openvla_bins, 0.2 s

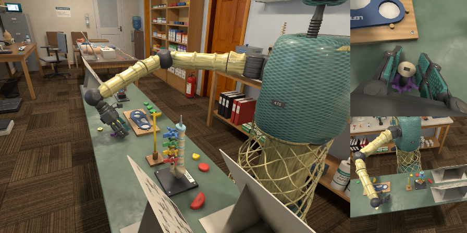R -272 79 1063, 53 75 40, 6 44 -90, 39. Base. Camera 1316, 3 -90 -44

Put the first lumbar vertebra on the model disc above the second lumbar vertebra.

130 108 118 128 128 128 66 128 128 128
